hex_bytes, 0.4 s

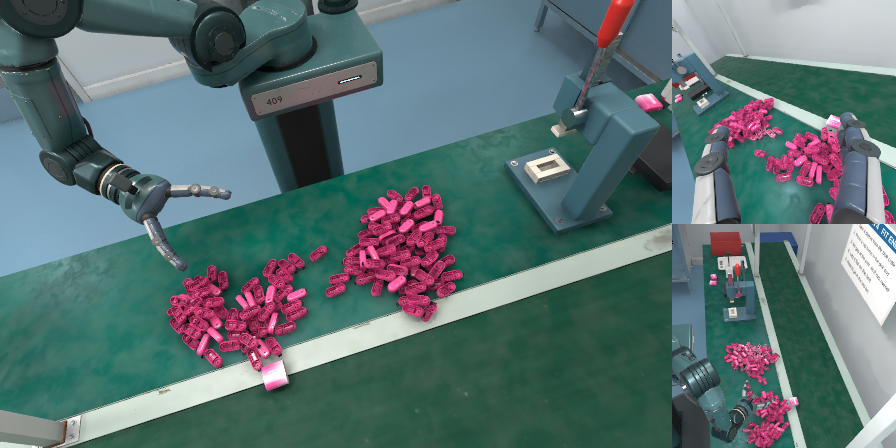R -265 463 331, 84 35 -41, -50 23 -84, 106, tips 0 -63 122, 10 62 123, -10 62 123. Camera 1441, -10 82 57, 99 12 0

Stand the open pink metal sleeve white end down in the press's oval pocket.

7E986389C7817A983228880089C800800764800800764800
